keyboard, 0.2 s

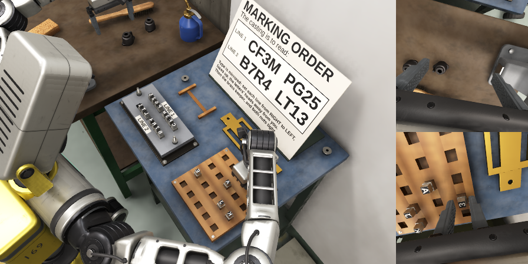R 129 877 387, 0 100 0, 83 0 56, 25. L -283 749 890, 0 100 0, -83 0 -56, 110. Base. Camera 912, -2 85 53, 100 2 0

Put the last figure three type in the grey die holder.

R> f4
